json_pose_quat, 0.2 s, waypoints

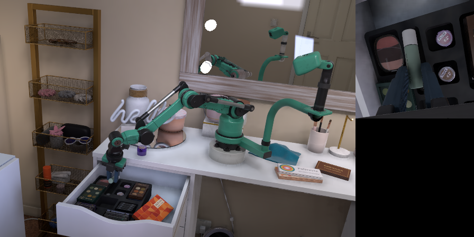R 435 -110 705, -7 -26 -96, -66 73 -15, 16. Camera 869 862 1324, -55 -77 -34, -83 56 8
{"arm": {"position": [0.435, -0.110, 0.705], "rotation": [0.080, 0.347, -0.928, 0.112], "gripper": 0.016}}

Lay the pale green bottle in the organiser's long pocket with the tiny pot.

{"arm": {"position": [0.434, -0.111, 0.691], "rotation": [0.079, 0.351, -0.926, 0.112], "gripper": 0.000}}
